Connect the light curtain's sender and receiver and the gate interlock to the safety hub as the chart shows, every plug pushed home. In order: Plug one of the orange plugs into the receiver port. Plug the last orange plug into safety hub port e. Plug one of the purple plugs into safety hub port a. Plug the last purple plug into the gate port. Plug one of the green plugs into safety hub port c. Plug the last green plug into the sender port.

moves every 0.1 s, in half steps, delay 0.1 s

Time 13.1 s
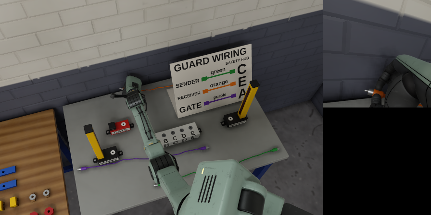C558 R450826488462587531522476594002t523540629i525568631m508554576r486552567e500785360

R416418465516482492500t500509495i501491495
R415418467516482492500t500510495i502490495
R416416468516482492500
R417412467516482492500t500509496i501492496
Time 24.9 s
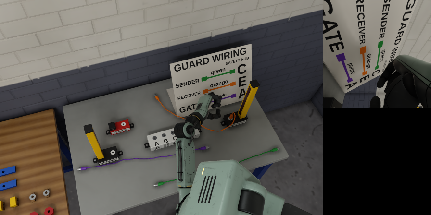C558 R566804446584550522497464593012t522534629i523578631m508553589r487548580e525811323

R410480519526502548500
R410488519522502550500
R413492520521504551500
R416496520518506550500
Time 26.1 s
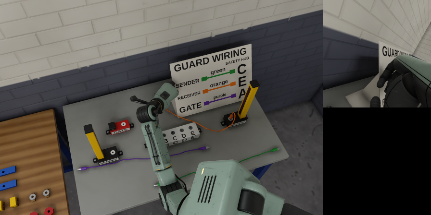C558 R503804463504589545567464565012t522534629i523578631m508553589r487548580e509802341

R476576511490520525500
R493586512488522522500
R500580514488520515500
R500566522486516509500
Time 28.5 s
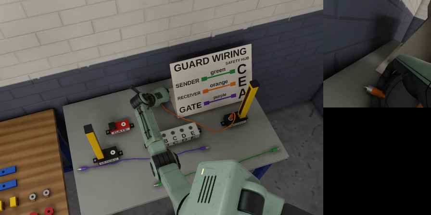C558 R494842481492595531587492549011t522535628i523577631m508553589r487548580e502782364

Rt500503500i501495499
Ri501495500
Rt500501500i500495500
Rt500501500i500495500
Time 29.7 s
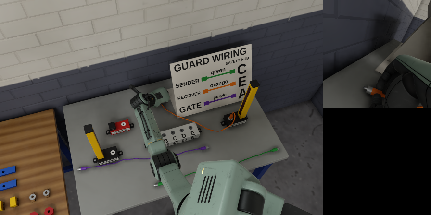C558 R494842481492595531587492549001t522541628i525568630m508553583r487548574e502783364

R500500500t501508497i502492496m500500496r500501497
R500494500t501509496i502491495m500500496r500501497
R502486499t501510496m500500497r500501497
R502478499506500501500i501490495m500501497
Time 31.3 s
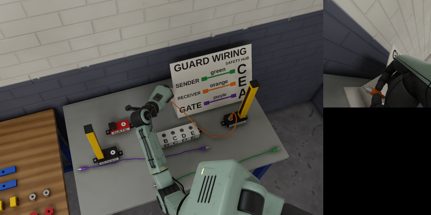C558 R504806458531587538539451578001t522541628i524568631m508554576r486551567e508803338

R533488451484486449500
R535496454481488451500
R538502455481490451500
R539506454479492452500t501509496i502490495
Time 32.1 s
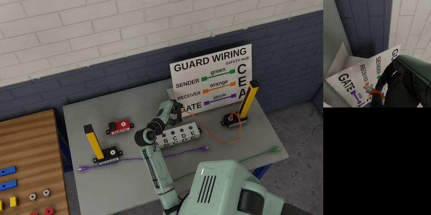C558 R524805436581554524492469595001t522541628i525568631m508554576r486552567e514811320

R546540483474502462500i501495497
R538544493475502468500
R527546497477502475500
R519542500483502485500
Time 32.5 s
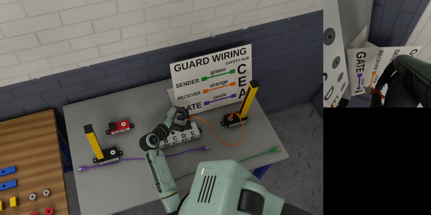C558 R535813433593534515487492599001t523541629i525568631m508554576r486552567e517812316

R513536501488500493500t500505498
R506522501493500497500
R502508499
hold
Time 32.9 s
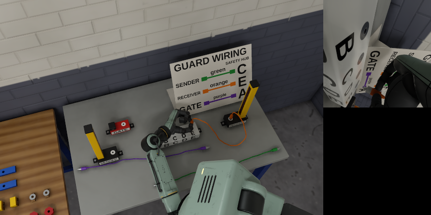C558 R537819433595529512488500599001t523541629i525568631m508554576r486552567e517812317

hold
hold
hold
R497506499502500496500i501494497
R494510499503500493500t501506497
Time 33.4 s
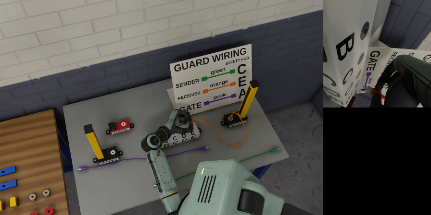C558 R537819432595529512488500599001t523541629i525568631m508554576r486552567e517812316

R494512499501500494500
R497510499501500494500
R498508501
R500508500
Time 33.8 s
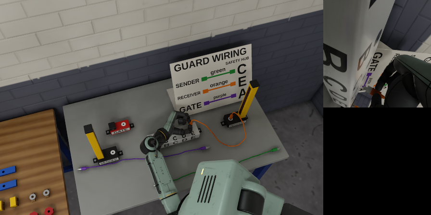C558 R536821432596525512488499599001t523541629i525568631m508554576r486552567e517812316

R500508500
R500508500
R502508499
R502510499
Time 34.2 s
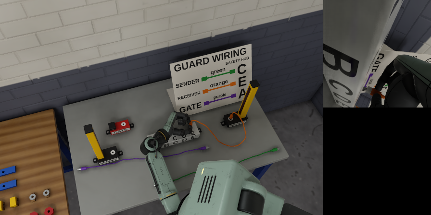C558 R536823432596524512488499599001t522541628i525568631m508554576r486552567e517812316

R502510499t501508497i501492496
R502510499t501509496i501491495
Rt502510495i502490494
Rt503512495i503488494
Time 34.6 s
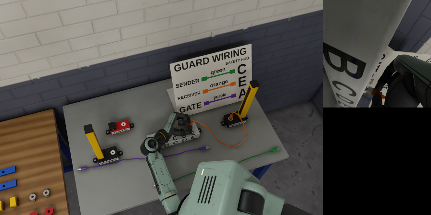C558 R536824432596525512488499599001t521541628i524568631m508554576r486552567e517812316

Rt503513494i503487493
Ri502487492
hold
Ri500486492
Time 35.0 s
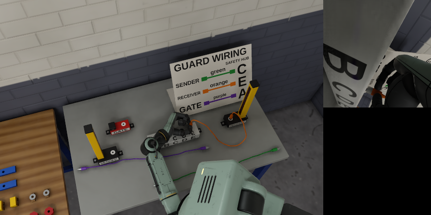C558 R536824433596525512488499599000t521542628i527568632m508554576r486552567e517812316

hold
hold
R499504498
R501504497t505517491i504483489
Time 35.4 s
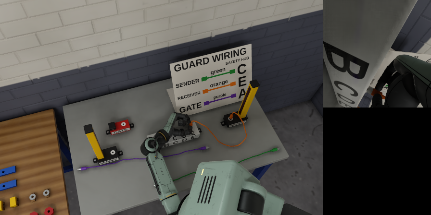C558 R536824432596525512488499599001t521541629i524568632m508554576r486552567e517812315

R501506497t504518490i504482488
R501510497t504519490
R502514499
R503516498498500501500
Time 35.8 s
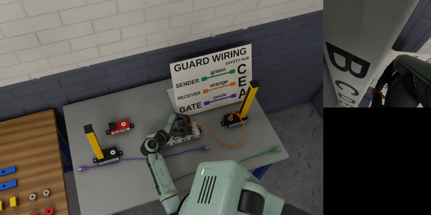C558 R536824432596525512488498599001t521541628i524568631m508554576r486552567e517812315

R503516498
R502518496
R504522495
R505518497
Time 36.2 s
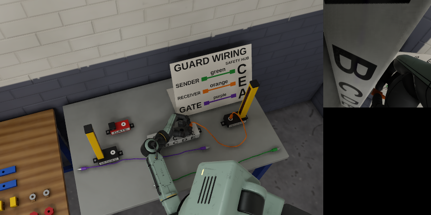C558 R536826432596525512488498599000t521542629i524568632m508554576r486552567e518812315

R504516495
hold
hold
R502512496
R501506497
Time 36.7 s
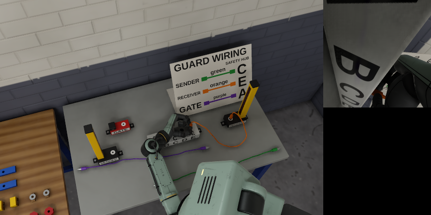C558 R536826432596525512488498599000t521542628i524569632m508554576r486552567e518812315

R500502500
R500498500
R500496500
R500496500t503516491i504483489
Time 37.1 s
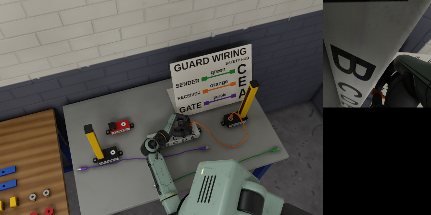C558 R536825432596525512488499599000t522542629i525568632m508554576r486552567e517812315

R499502498t502512494i503487492m500501499r500500499
R499506498t501508496i502491495m500500499
Rt500503499i500497499m500499500r499500500
Rt500499500i498500500m500499501r500500501
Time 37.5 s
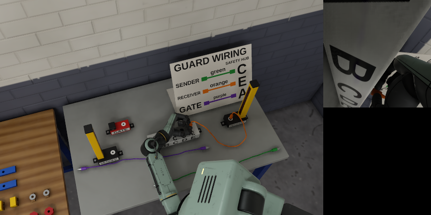C558 R536825432596525512488499599001t522542629i526568632m508554575r486552567e517812315

R494500499
R486496497t501499500i500501500
R472488494t500498500
R461482494t500496500i499504499
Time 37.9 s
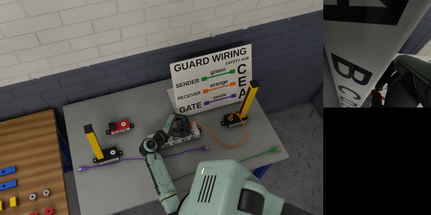C558 R534825431596525512488499599002t522540629i524569632m508553576r486552568e517812315

R459476495t500494500i499508499m500499506r500498505
R469474496m500498509r500499506
R483484496t500498500m500499510r500499506
R494494499m500500507r500499506
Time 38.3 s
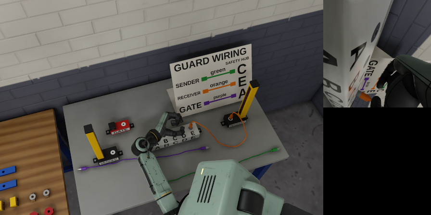C558 R526820431596525512487499599010t522535629i523577631m508552583r486551573e514811317

Rm500501504r500498505
Rm500501502r500498504
R497498499t501499500i500501499
R484490494505498504500m500500501
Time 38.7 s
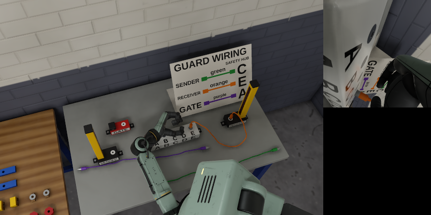C558 R526820430596525512488499599011t522535629i523578631m508552589r487548579e514811317

R468480487509494511500t500499500i500501500r500500501
R453474478511490517500
R439472468511488521500
R427472456513486527500
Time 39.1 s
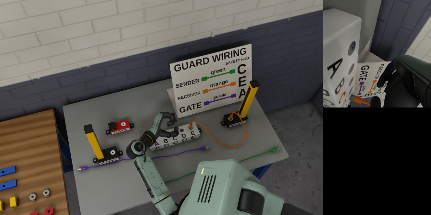C558 R517815427592533520482491598012t522534629i523579631m508552589r487548580e514812314

R417472448515484535500
R410476441514484541500
R407480436510484546500
R408484433508484550500
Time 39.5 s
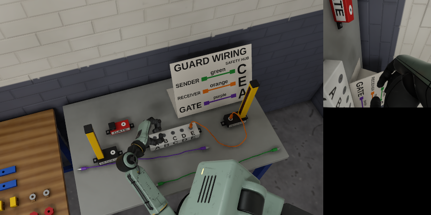C558 R497810416576554536475474593012t522534629i523579631m508552589r487548580e515814307

R409488432504484552500
R409492432500486552500
R410492434496488553500
R410492434491490553500
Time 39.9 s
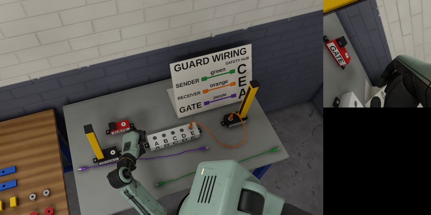C558 R475809401545577545477461589012t522534629i523579631m508552589r487548580e518814300

R410494434487490551500
R409494435486490549500
R410494436482492547500
R408496438480492543500
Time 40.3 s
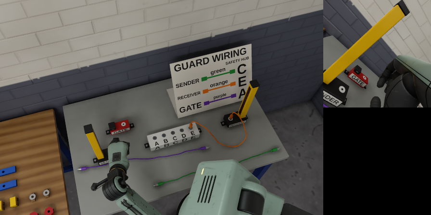C558 R453808387509591541486461591012t522534629i523579631m508552589r487548580e518814299

R406496439479492542500
R401496442476494537500
R400496447475494532500
R404496461478496526500
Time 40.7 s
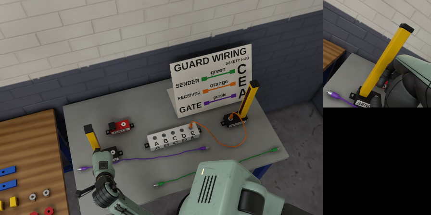C558 R430807373480594526491472596012t522534629i523579631m508552589r487548580e512814300

R411498479481500519500
R429498507485504514500
R448502533488508510500
R462518545487510506500
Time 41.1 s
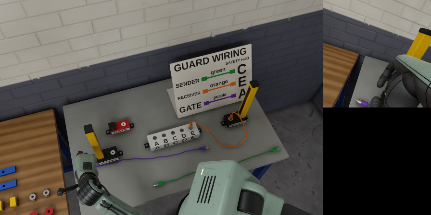C558 R412806371468594515496483598012t522534629i523579631m508552589r487548580e500811304

R472532546488510500500
R485536533492508498500
R494534516495506496500
R499520506
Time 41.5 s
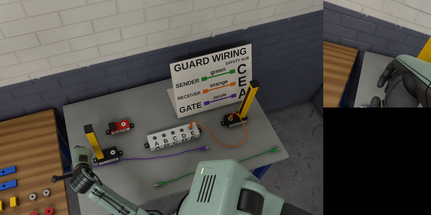C558 R407813379469595509502491600012t522534629i523579631m508552589r487548580e494808310

R501506502500500500500
hold
hold
R499512503
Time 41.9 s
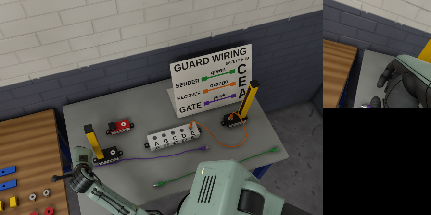C558 R407815379469595509503492600012t522534629i523579631m508552589r487548580e494808310

R499526506
R500538507
R500546507
R501554509500502500500
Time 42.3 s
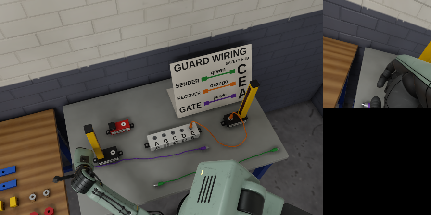C558 R407821381469595509503492600012t522534629i523579631m508552589r487548580e495809309

R501558509
R499556510
R501552509
R502544506
